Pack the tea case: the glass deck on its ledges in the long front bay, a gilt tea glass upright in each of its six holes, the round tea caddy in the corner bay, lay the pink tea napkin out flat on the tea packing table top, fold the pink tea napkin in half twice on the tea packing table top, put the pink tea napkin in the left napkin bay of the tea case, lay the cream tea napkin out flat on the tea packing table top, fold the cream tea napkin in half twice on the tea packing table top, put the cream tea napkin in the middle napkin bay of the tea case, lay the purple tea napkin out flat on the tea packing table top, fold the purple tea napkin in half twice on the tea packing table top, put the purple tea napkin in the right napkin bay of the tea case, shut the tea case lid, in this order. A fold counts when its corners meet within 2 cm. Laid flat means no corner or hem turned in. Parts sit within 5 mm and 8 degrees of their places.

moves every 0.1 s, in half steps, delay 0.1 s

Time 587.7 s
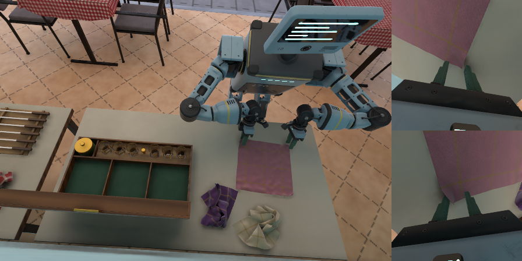C560 R583754380497593464494464407038e508702393 L648754375498594465505535594038e725694383

R500464502504492504500 L498462502504492502500e500472496
R502452498506488503504 L496452504506488503504
R503458484506480503500 L488458503506482505500
R505470467504474506500 L484472503506474505500
R506482457505472508500 L480482502506472505500
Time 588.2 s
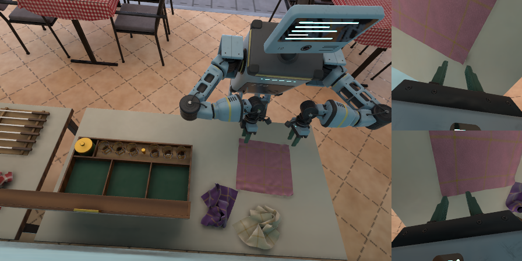C560 R583744377499595469507469405042e508694392 L647744376499595470491530595042e723688381

R508486453505472508500 L480486502506472505500
R508486453505472508500 L480488502506470505500
R508486453504470506500e509476491 L478490502507470507500
R508488453504470506500 L478490502505472508500
R508488453505472508500 L478490502504472506500e477494488
